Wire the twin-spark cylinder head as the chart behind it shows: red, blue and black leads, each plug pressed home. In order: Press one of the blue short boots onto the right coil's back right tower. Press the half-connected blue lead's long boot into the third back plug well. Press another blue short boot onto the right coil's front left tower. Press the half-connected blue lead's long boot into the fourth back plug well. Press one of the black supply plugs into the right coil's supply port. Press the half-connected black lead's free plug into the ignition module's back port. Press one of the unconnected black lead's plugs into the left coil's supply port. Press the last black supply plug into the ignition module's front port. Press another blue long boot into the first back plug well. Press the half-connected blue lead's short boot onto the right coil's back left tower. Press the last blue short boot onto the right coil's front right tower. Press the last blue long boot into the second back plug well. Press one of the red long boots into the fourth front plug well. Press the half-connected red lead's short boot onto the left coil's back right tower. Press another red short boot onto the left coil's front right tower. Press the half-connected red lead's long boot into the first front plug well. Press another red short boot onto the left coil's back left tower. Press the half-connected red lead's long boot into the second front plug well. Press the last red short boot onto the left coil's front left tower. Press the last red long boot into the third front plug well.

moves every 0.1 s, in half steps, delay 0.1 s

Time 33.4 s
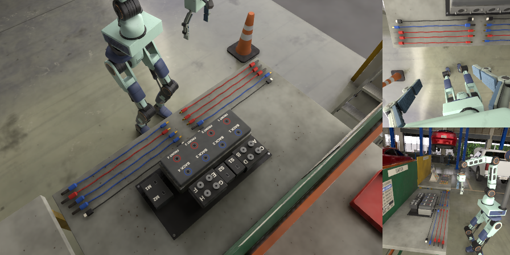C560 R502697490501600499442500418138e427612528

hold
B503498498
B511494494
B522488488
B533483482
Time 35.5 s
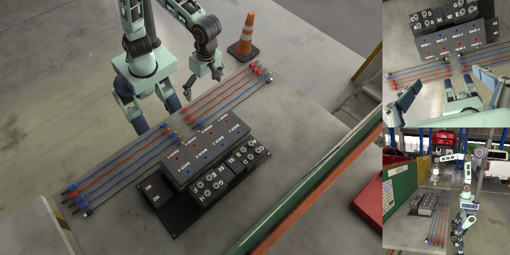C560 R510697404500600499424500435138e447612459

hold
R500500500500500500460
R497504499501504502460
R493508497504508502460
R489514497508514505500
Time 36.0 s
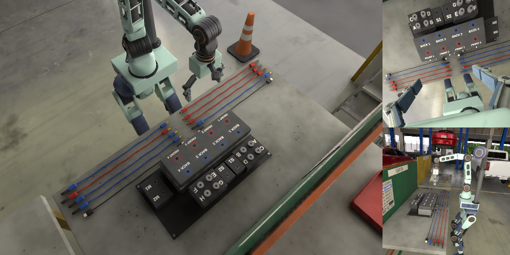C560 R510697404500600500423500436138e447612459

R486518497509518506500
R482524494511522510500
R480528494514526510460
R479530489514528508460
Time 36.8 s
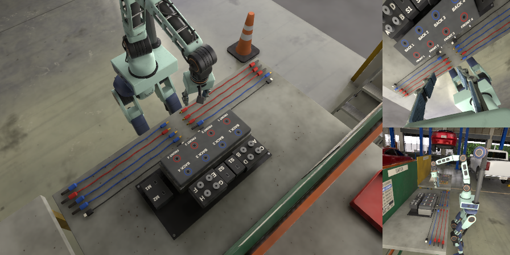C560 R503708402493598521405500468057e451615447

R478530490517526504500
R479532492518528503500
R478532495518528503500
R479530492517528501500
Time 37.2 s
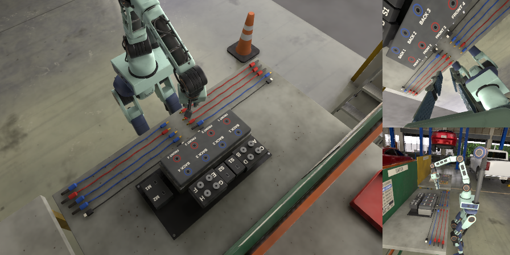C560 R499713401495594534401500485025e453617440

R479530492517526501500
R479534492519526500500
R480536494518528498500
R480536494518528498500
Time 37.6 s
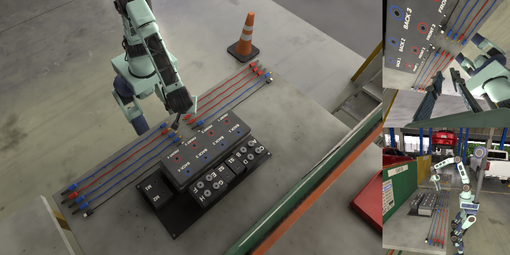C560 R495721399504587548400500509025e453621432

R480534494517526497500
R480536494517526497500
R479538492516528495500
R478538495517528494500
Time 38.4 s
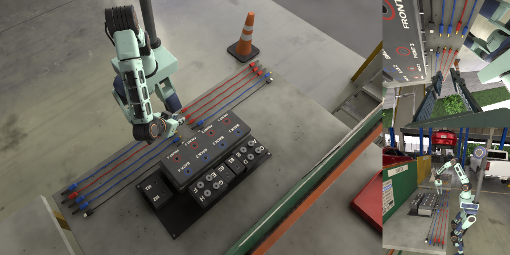C560 R486737396534571562412500548025e447630415

R478548495515528490500
R479550497514526489500
R479554497514526489500
R480558498513524490500
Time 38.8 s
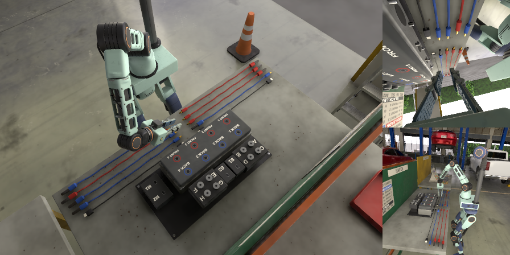C560 R483746395550561561422500563025e440637406

R485558498510520489500
R489552497506514491500
R493544500504510495500
R496534500502506499500
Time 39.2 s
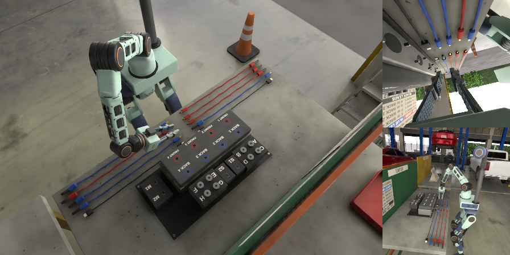C560 R479759394564551557433500574025e433648397

R498526501
R500514500
R500504500500500500500
hold
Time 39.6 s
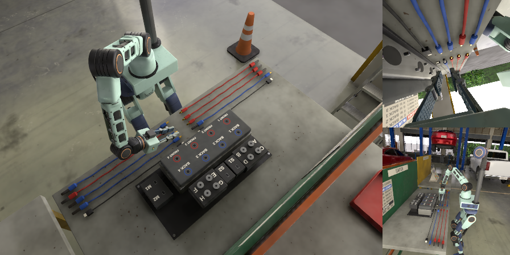C560 R479763394565551556435500576025e432652394

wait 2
R500506500
R502510499
R502512499
R503510501
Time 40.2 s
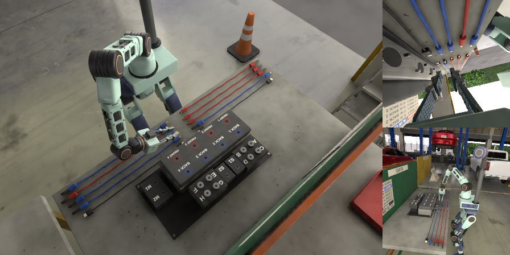C560 R479764394565551556435500576025e432653393

R503510501
R502510499
R502510499
R503510501
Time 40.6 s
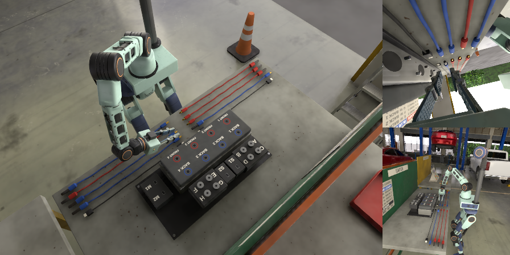C560 R479767394565551556434500576025e432655392

R503512501
R502512499
R502512499
R502510499
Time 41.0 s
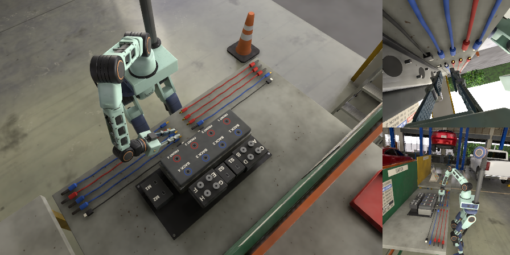C560 R480769393565551556434500576025e432657391

R500510500
R500512500
R500512500
R502510499
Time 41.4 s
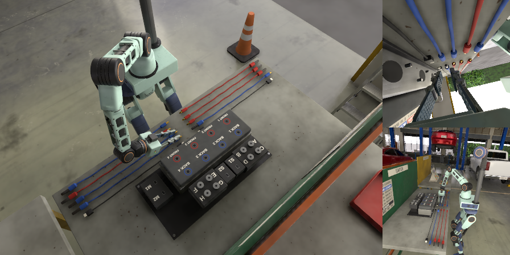C560 R480771393565551556434500576025e432659390

R502510499
R500512500
R500512500
R500512500
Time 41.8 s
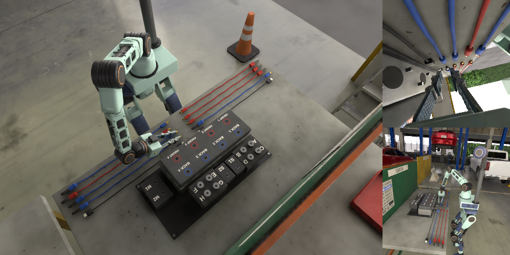C560 R480774393565551556434500576025e432661389

R500512500
R500510500
R500510500
R500512500
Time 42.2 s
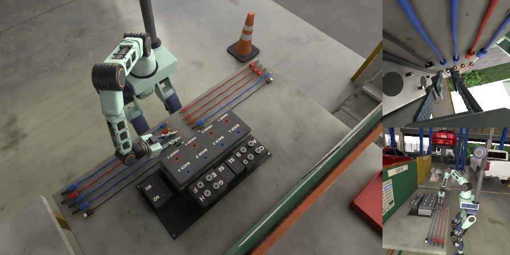C560 R480776393565550557435500576025e432663388

R502512499
R500510500
R500510500
R498510501
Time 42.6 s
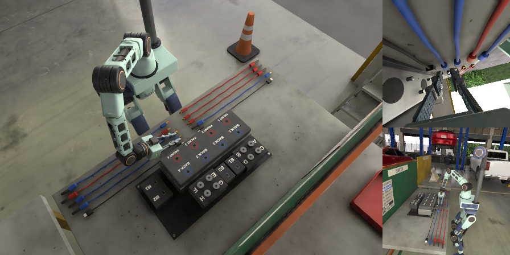C560 R480779393565551556434500576025e432665387

R498510501
R500510500
R500508500
R500506500
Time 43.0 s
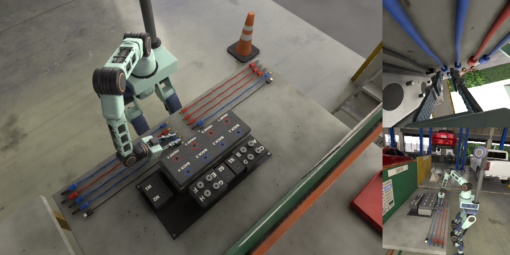C560 R480781393565551556435500576025e432667386

hold
hold
hold
R500498500498500501484
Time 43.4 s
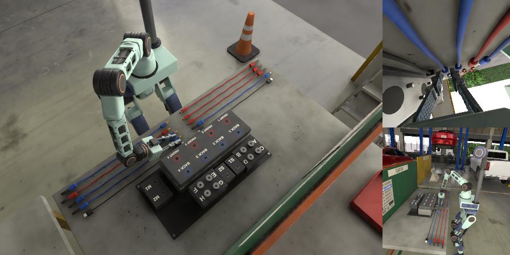C560 R480782393565551556435500576025e431667386

hold
R500500500
hold
hold
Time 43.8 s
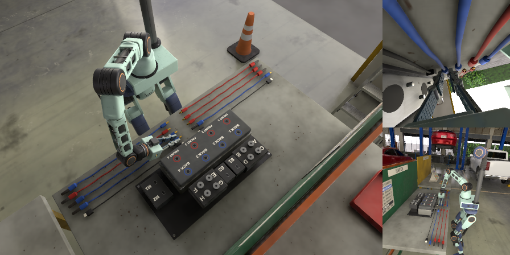C560 R480782393565551556435501576017e432667386

hold
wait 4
R500492500
R502480499
R503466501
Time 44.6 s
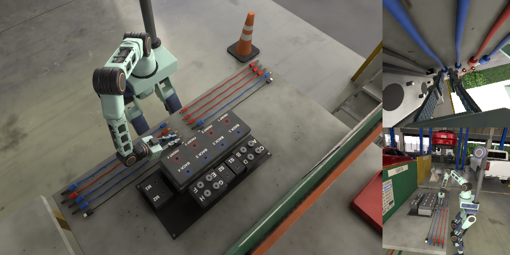C560 R480781393565551556435500576016e432666386

R503454501
R502442499
R503436498499498503500
R504432495498498504500
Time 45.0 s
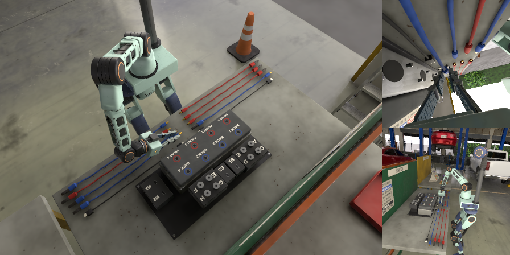C560 R480770393565552556435500576016e432658390

R507430496498496504500
R507432493496494505500
R509434492494494506500
R513432490493494507500
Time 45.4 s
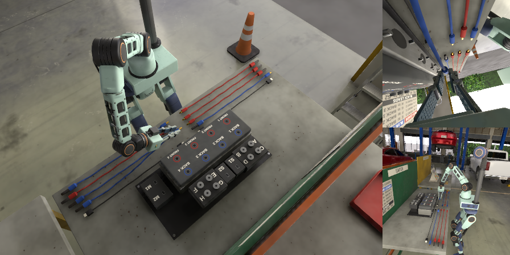C560 R482755392561557556432500574016e436645399

R516430488490494511500
R518430484489492512500
R520434478487490513500
R522438475485488514500
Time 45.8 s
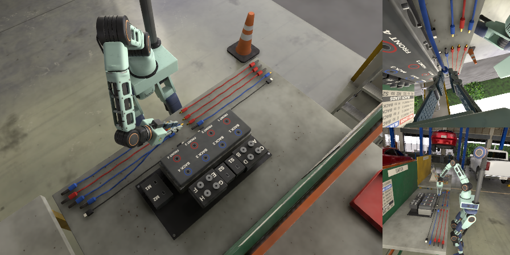C560 R485740389553566554429500570016e440634410

R524442474483488515500
R525448472480488517500
R528452469478486518500
R530460465477486517500
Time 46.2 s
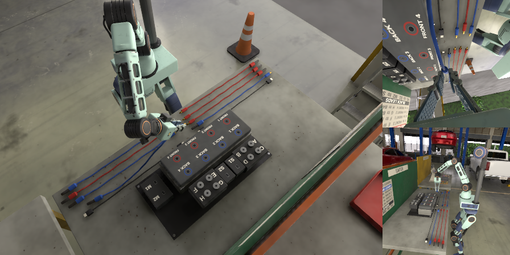C560 R490728383538579548422500563016e446627419

R529466463477486517500
R528472466477488517500
R530474465476488515500
R529478463473486514500
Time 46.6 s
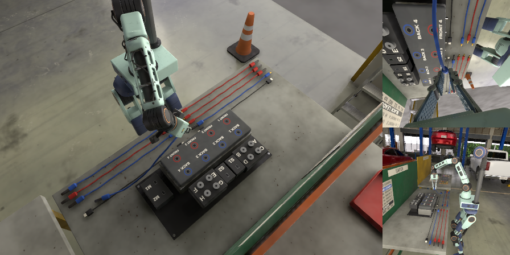C560 R496722376525589539417499556016e452625424

R526484462475488513500
R517490478485492507500
R505498492
R499500498498500501500
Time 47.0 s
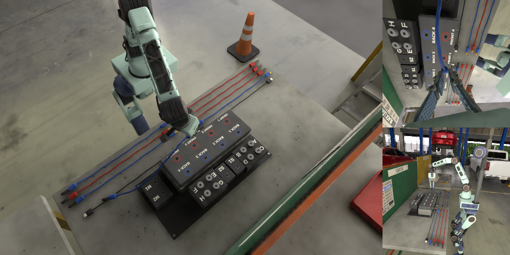C560 R501719370514596526412499548016e456625426

hold
hold
hold
hold
hold
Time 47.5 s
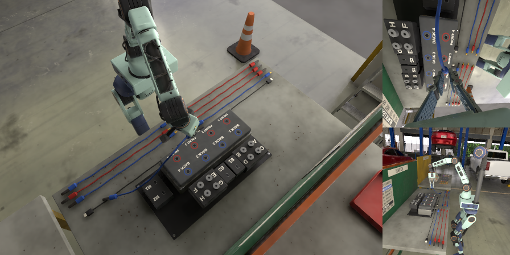C560 R501719370513596525412499548016e456624426

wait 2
R505498492495498503500
R512496481489494505500
R519494469482490509500
R521494458477488512500
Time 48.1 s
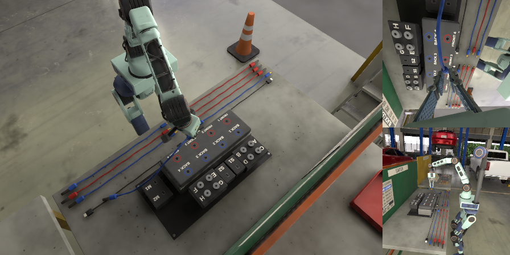C560 R502719368511597522412500547016e457625426

R525496454472486512500
R526498451471486511500
R524502452471486511500
R523504450473484510500
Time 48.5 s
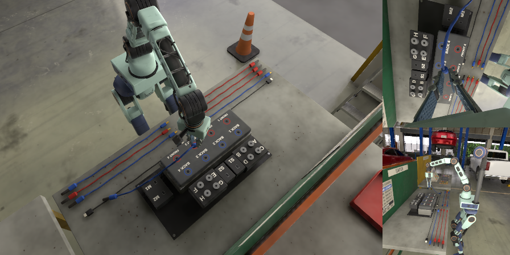C560 R506719358501600504407499538016e462626426

R523508450472484508500
R524510447471486506500
R525516449471486506500
R522522448472486508500
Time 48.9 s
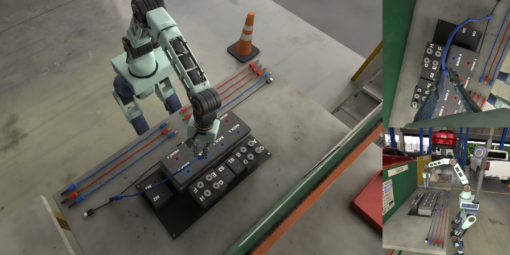C560 R510720348495599487404499528016e467628426

R521528447471484506500e517510497
R519532448473484505500
R519540451473486503500
R518548453473488503500
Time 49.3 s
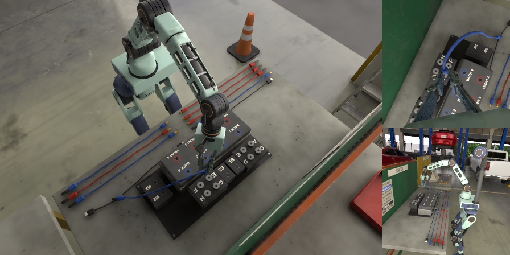C560 R515727335493593464401499516016e472630425

R512550462480490503500
R507546474487492501500
R502542485491494501500
R499536491493498500500
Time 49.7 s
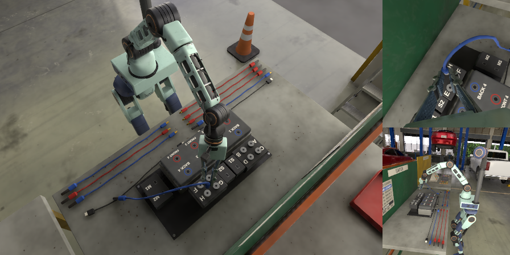C560 R518738326494587450400499509016e477635424

R500528496
R499520498
R500510500
hold
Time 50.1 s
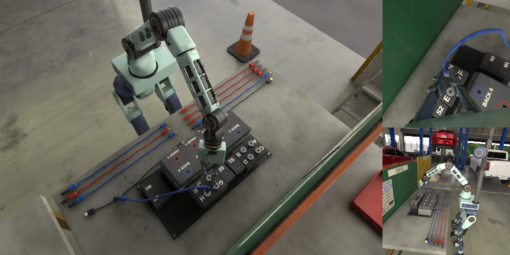C560 R518744324495585448400499508016e480637423

R501500502
hold
R500500500
hold
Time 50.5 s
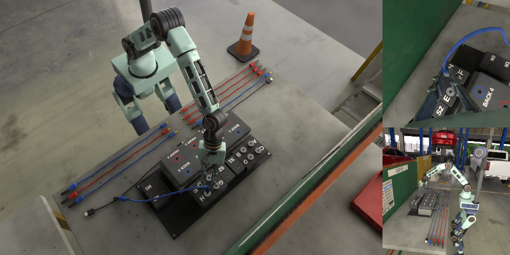C560 R518744325495585448400499508016e480637423

hold
hold
hold
hold
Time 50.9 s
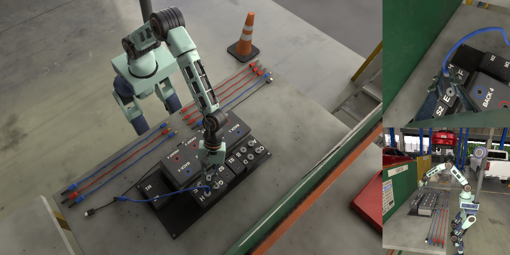C560 R518744324495585448400499508016e480637423

hold
hold
hold
hold
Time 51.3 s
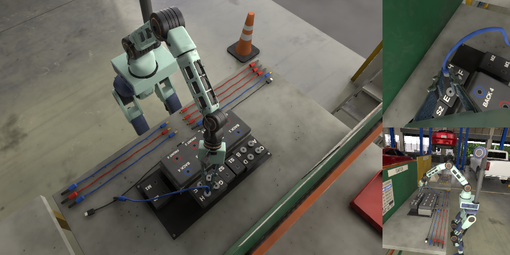C560 R518744324495585448400499508016e480637423

hold
hold
hold
hold
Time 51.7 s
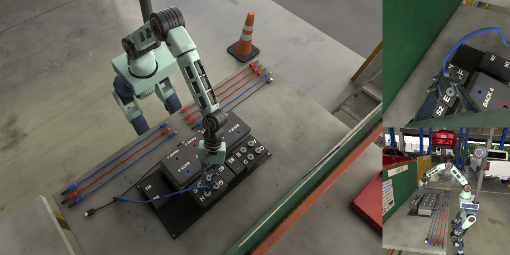C560 R518744324495585448400499508016e480637423

hold
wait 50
R502504499
R501508497
R501512497
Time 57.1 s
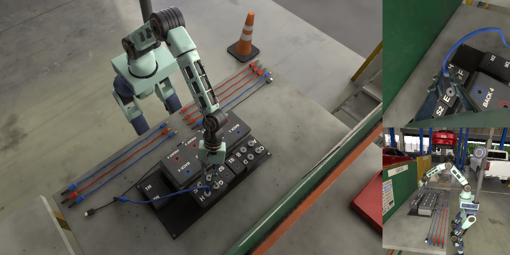C560 R518745324495585448400499508016e481637423

R500510500
R500508500
R500508500
R502508499
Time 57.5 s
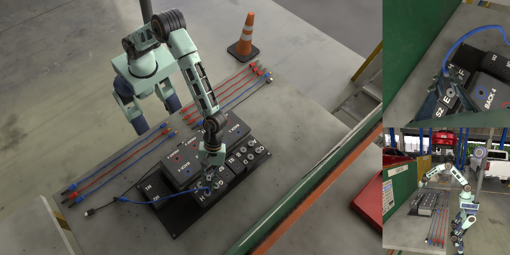C560 R518747324495585448400499508016e481638422

R501506502
R501506502
R500506500
R500506500
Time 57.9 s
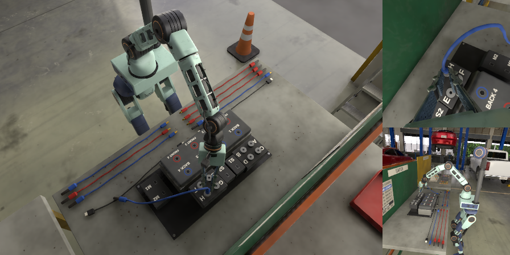C560 R518748324495585448400499508016e482639422

R500508500
R500510500
R500512500501500502500
R499514498
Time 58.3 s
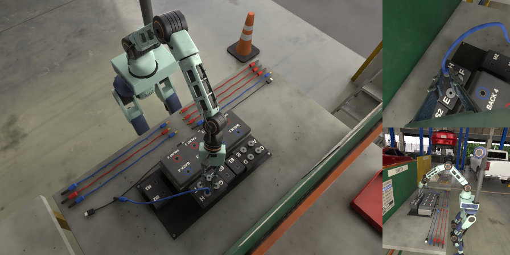C560 R518749324495585447400499508016e483639422

R499514498
R499510498
R499512498
R499514498
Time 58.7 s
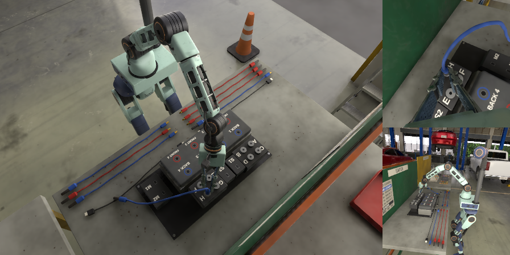C560 R519751324494585447400498508016e483640421

R497516499
hold
hold
R499516498
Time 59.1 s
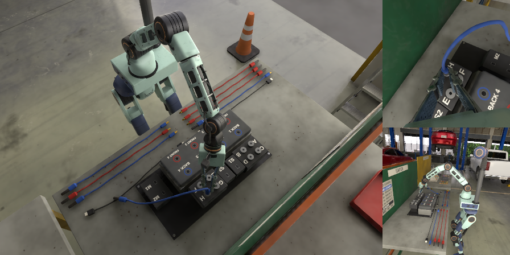C560 R518751324495585447400499508016e484640422

R499518498
R499520498
R499522498
R499524498
R499528498
R497526499
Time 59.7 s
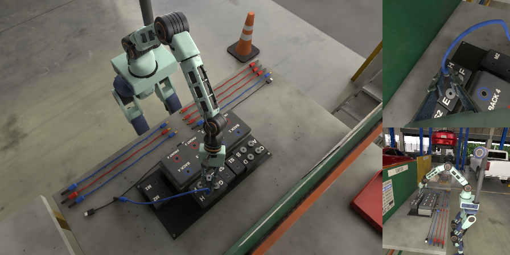C560 R518751324495584447400499508016e484641421

R499526498
R499528498
hold
hold
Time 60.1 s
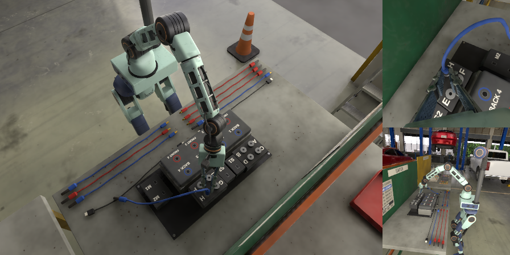C560 R518752324495584446400499508016e485641421

hold
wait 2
R499520498
R499512498
R499504498
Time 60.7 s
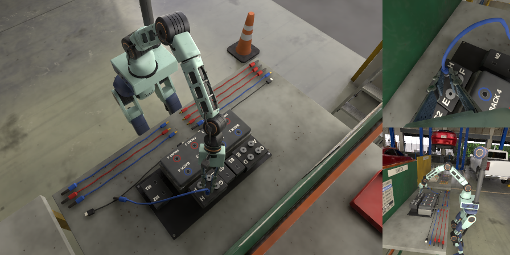C560 R518752324495584446400499508016e485641422

R499498498
R499494498
R499492498
R499490498
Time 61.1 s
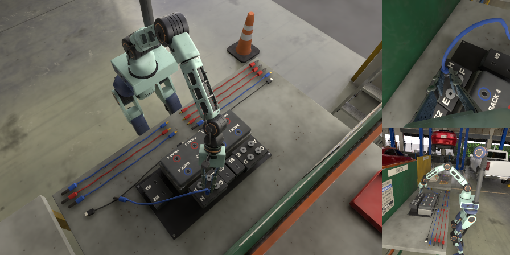C560 R518752324494585448400498508016e484641421

hold
hold
hold
hold
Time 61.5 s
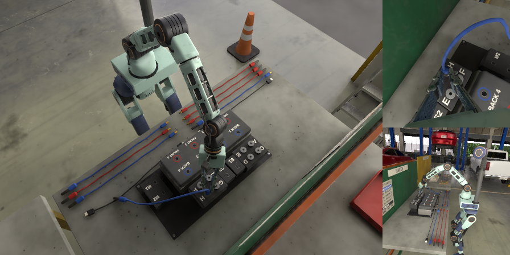C560 R518752324494586449400498508016e483641420

hold
R500494500497500499516
R499496498
R499498498
R500504504
R501498509
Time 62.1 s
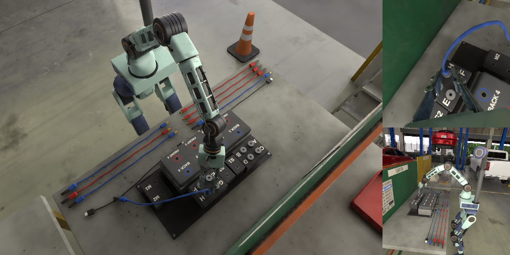C560 R518751323495585448400499508033e483640421

R501484513
R502474518
R501466521
R500464523
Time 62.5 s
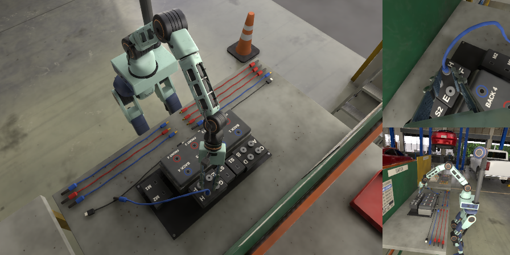C560 R519748326495585448400499508032e482638423

R502464522
R501472521
R500478514
R500488507
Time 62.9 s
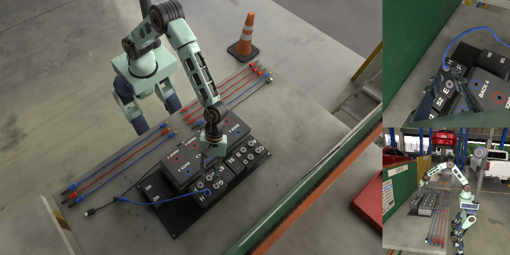C560 R519741331495585448400499508033e480633428

hold
hold
hold
R493486511503494501500
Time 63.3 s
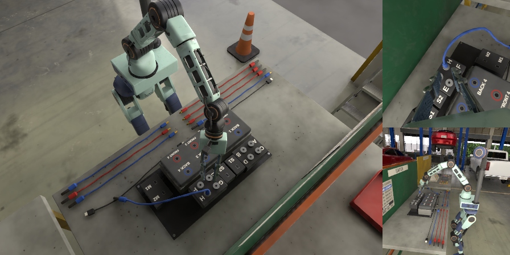C560 R519739332495585448400499508033e479632429

R483472525507490500500
R468456539513484499500
R458450545519478500500
R449448543522476501500
